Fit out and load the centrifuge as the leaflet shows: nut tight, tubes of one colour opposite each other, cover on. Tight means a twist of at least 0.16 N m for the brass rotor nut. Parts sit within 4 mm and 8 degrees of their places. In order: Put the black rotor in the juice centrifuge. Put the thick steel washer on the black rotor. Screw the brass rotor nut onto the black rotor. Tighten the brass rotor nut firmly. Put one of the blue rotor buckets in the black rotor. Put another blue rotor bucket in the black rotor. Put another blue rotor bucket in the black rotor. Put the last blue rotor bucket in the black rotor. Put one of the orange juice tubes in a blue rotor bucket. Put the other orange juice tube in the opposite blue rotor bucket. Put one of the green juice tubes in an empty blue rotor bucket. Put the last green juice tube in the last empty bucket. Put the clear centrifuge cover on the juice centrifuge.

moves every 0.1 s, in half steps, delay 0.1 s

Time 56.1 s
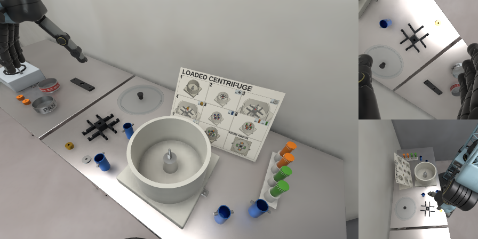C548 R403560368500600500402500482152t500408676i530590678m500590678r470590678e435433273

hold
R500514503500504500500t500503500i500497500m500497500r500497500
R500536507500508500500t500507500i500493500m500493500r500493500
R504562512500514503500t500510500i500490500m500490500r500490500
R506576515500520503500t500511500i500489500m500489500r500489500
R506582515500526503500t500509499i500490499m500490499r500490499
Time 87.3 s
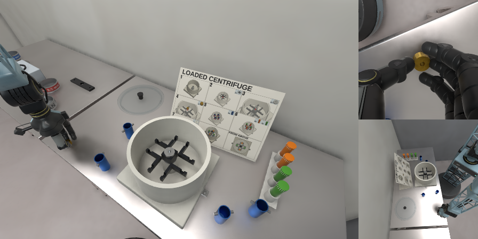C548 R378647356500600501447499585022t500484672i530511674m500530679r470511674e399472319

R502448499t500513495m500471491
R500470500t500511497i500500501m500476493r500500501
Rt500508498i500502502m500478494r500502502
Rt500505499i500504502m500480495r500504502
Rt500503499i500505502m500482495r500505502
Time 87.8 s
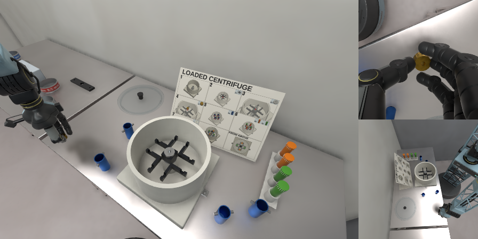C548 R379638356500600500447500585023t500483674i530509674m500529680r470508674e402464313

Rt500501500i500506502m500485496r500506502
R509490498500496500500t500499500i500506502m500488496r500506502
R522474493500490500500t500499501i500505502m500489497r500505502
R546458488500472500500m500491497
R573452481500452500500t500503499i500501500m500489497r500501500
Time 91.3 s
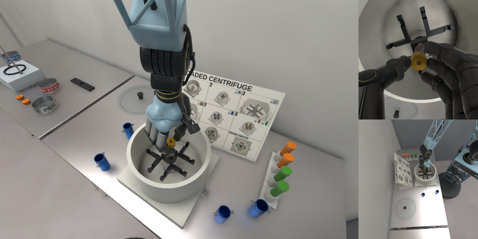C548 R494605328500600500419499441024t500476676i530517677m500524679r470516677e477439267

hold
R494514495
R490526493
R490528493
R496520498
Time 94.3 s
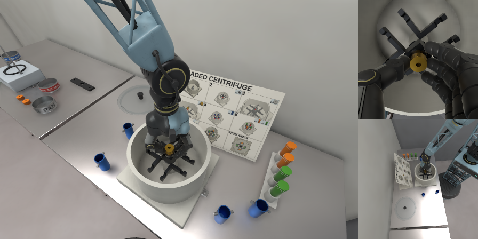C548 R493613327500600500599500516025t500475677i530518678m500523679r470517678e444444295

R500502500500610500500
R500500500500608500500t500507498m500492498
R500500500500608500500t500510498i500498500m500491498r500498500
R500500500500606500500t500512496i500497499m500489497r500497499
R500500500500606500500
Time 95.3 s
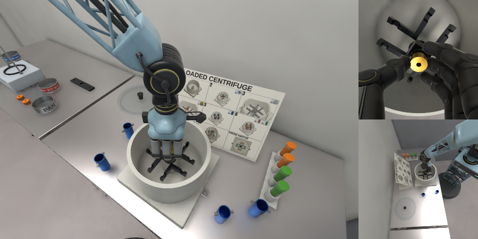C548 R493613327500600500490500401024t500476676i530516677m500524679r470515677e419456310

Rt500504498i500502500r500502500
Rt500503499i500502500m500494498r500502500
hold
R500502500t500502499i500501500m500498499r500501500
R500504500t500501500i500499500m500501500r500499500
R500504500500490500500t500499500i500499500r500499500
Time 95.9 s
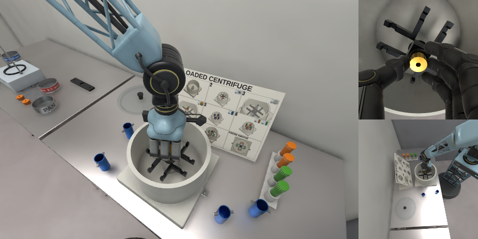C548 R493613326500600500486500401025t500475676i530518677m500524679r470517677e418457311

R499502498500474500500i500501500m500501500r500501500
R499500498500448500500t500499500m500501500
R499500498500422500500t500498500i500502500m500502500r500502500
R502500499500404500500t500495500i500506500m500505500r500506500e544474475
R502500499500396500500t500491499i500511500m500507499r500511500
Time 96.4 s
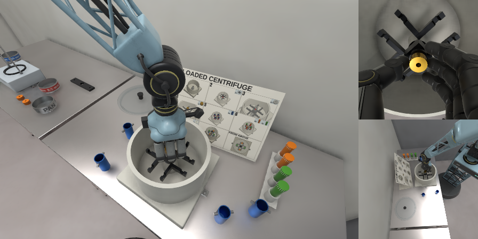C548 R493614326500600500528500404030t500473677i530519677m500526679r470518677e423454308

R500498500500394500500t500494499m500504499
R500498500500394500500t500498499r500507500
R500498500501396502500
R500500500500394503500t500501500
R500500500500392500500
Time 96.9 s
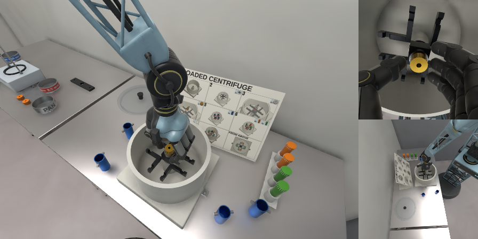C548 R493614327500600500594500465040t500467676i530529678m500531678r470529678e435448300

R500500500500388500500
R500498500500386500500m500499500
R502500499500384500500
R500500500500384500500
R500500500498384501500e541492478
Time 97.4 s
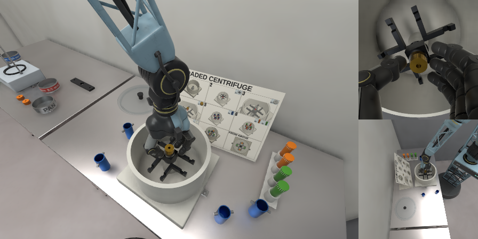C548 R493614327501600500580499561039t500468676i530530678m500530678r470529678e447444293

R500500500498384501500
R500500500500384503500
R500498500501386502500
R502498499500386500500
R500500500500384500500
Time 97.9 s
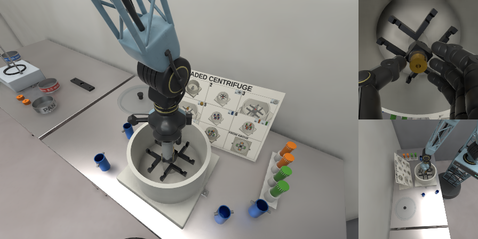C548 R493614327500600500490500599039t500468676i530530678m500530678r470529678e458442287

R500500500500384500500
R500500500501384502500
R499500498500384500500
R500500500500386500500e536502481
R500500500500386500500
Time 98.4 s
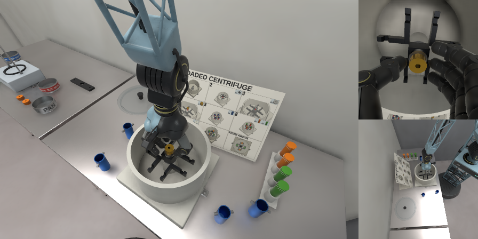C548 R493614327501600500409501542039t500468676i530530678m500530678r470529678e469441280

R500500500498384501500
R500500500498384501500
R500500500500388500500
R500500500501422502500
R500500500501464502500
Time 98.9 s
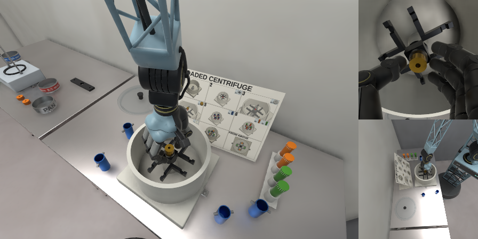C548 R493614326500600500415500447039t500468676i530530678m500530678r470529678e479442275

R500500500
Rt500501500m500499500
Rt500504500i500497500m500496500r500497500
Rt500508500i500493500m500492500r500493500
Rt500510500i500490500m500495500r500491500
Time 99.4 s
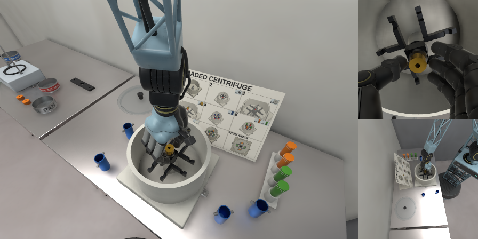C548 R493614326500600500420500441035t500469676i530528678m500528678r470528678e481443274

Rt500505500i500496500m500495500r500496500
Rt500499500i500496500m500495500r500496500
Rt500508497i500498499m500495498r500498499
Rt500520493i500492498m500490497r500492498
R500500500500504500500t500530487i500488496m500486495r500488496
R499500498500536500500i500489496m500485495r500489496
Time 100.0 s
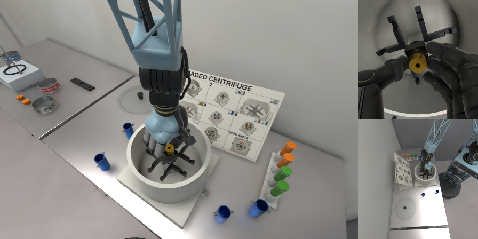C548 R493614326500600500419500441025t500475676i530520677m500523678r470520677e481443274

R496500498500576500500t500525489i500492497m500483494
R495498496499604498500t500521492i500498500m500483495r500498500
R493498498499612498500t500517493i500502501m500484495r500502501
R493500498500612500500t500515495i500504502m500486496r500503502
R494500499500612500500t500513496i500504502m500488497r500504502
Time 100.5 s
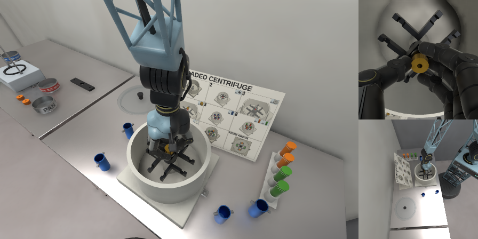C548 R493614327500600500400500500023t500478675i530509674m500525678r470510674e475442278

R494500499500612500500t500512496i500504502
R494500502499612498500t500511496r500503501e449498528
R496500501499612498500t500510497i500503501m500490497r500503501
R497500502500612500500t500508497m500491498r500503501
R497500502500612500500i500502500m500491497
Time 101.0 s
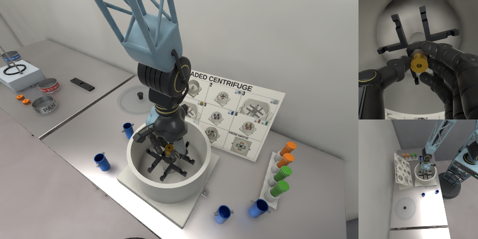C548 R493614326500600500444500583024t500477676i530514676m500524678r470514676e464441283

R497500502500612500500t500508497
R497500502499612498500i500501500r500501500
R498500501500614500500t500510497m500490497
R500500503500614500500t500511496i500499500r500499500
R500498503500612500500m500489497e450508530
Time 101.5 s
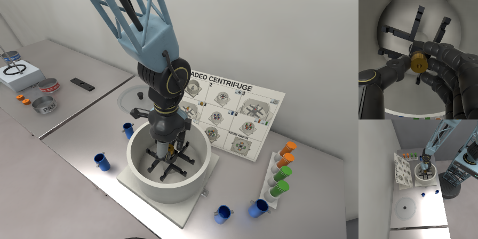C548 R493614326500600500538500593024t500477676i530516676m500524678r470516677e455442289

R500498503499610498500t500512496
R500500503499612498500t500511496i500499500
R501500502499612498500m500488497
R503500500502612499500t500509497m500489497
R502500499502610499500i500501500
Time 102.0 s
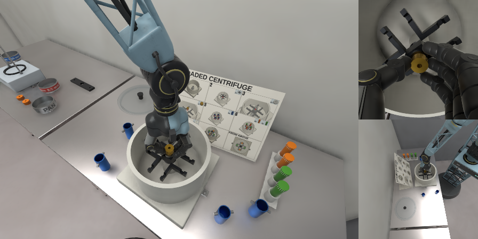C548 R493614327500600500598500520024t500477676i530515676m500525679r470515677e443445296

R502500499500610500500t500508497r500501500
R502500499497608500500t500507498
R502500499499608498500m500490497
R500500497500606500500
R500500497500606500500t500508497
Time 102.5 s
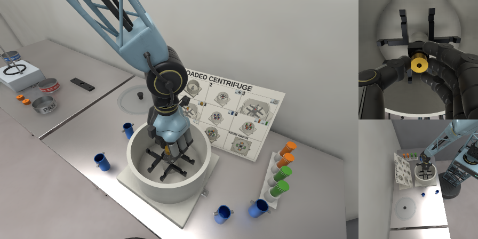C548 R493614327500600500572500431024t500477676i530516676m500524679r470516677e431450303

R500500497500604500500e445534533
R499500498499602498500
R499500498500584500500
R500500497500546500500t500510497m500490497
hold
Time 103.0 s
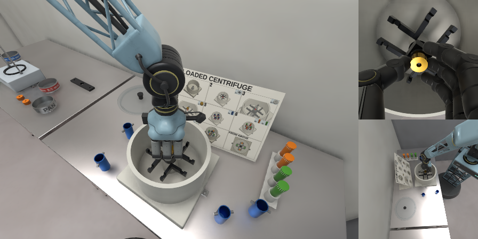C548 R493614327500600500493500400024t500477676i530516676m500524679r470516677e418457311

hold
Rt500508498m500492498
R499502498500496500500t500503499m500497499
R499502498500482500500t500499500m500501500
R499502498498464501500i500501500r500501500
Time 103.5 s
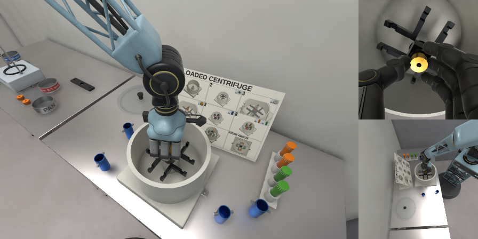C548 R493614327500600500486500401024t500476676i530516676m500524679r470516677e418458311

R500502497498436501500t500499500i500502500m500501500r500502500
R499500498500414500500t500499500m500501500
R502498499500400500500t500498500i500503500m500503500r500504500
R500498500500396500500t500494500i500508501m500506500r500508501
R500500500500394500500t500492499i500511501r500510501
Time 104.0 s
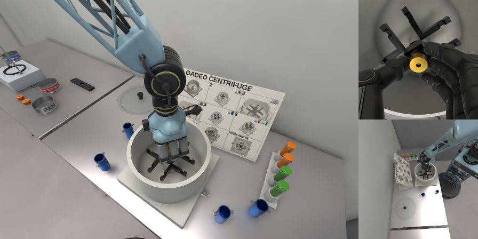C548 R493614326500600500543500410029t500474676i530518676m500526679r470518677e426453307

R500500500500394500500t500494499m500503499r500509501
R502498499500394500500t500497499i500506501m500500499
R500500500500392500500e544482472
R500500500501390502500t500501500
R500500500501386502500i500501500r500501500
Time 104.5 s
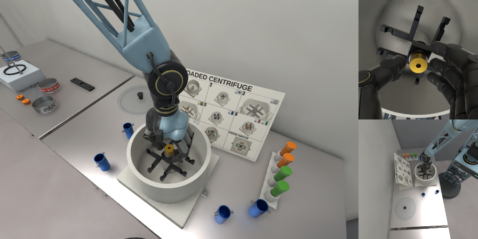C548 R493614327501600500598499482040t500467676i530529678m500530678r470529678e438447299

R500498500498386501500
R500498500500384500500
R498498501500384500500
R502498499500384500500
R500500497498384501500
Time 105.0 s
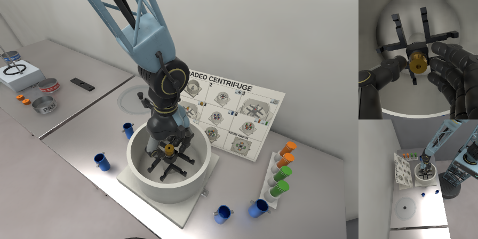C548 R493614327501600500567500574039t500468676i530530678m500530678r470530678e450443292

R500500500498386501500
R500500500501386502500
R500500500501384502500
R500500500500384500500
R500500500500384500500e534500482
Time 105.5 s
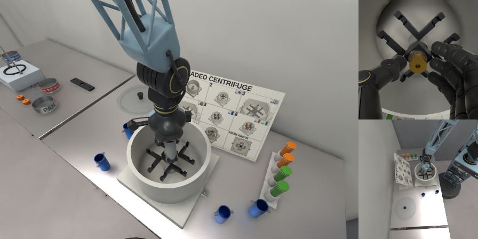C548 R493614327500600500471500596039t500468676i530530678m500530678r470530678e461442285

R500500500500386500500
R500500500500384500500
R500500500500384500500
R500500500498384501500
R499500498498386501500
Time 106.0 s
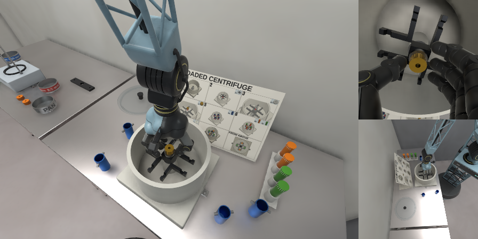C548 R493614327501600500403501525039t500468676i530530678m500530678r470530678e471441280

R499500498500386500500
R500500500501398502500
R500500500501438502500
hold
R498500501500498500500
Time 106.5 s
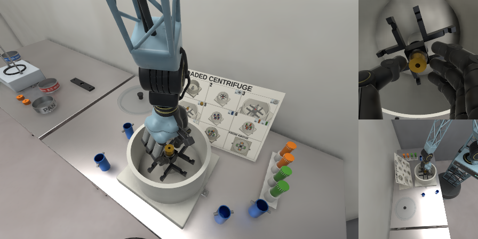C548 R493614326500600500419500441039t500468676i530530678m500530678r470530678e481443274

Rt500502500i500498500m500498500r500498500
Rt500505500i500495500m500494500r500495500
Rt500509500i500491500m500491500r500492500
Rt500501500i500499500m500499500r500500501
Rt500509497i500496499m500496499r500496499
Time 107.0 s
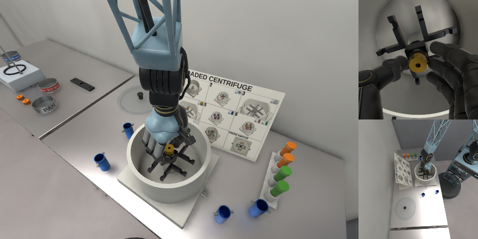C548 R493614327500600500420500441031t500472676i530526678m500526678r470526678e481443274

Rt500519493i500492497m500491497r500491497
Rt500529487i500485495m500485495r500485495
Rt500527488
R498498497500514500500t500526488i500491497m500482494r500491497
R496498495500552500500t500525489i500495499r500495499
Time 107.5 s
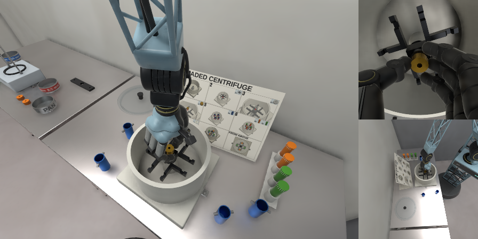C548 R493614327500600500419500441024t500478674i530512674m500525678r470513674e481443274

R495498494500590500500t500524490i500498500m500480494
R494498495500608500500t500522491i500500501m500481495r500500501
R494498495499612498500t500521492i500501501m500482495
R492498496499612498500t500519492i500502501m500483495r500502501
R493498498499614498500t500517493i500503501m500484495r500503501
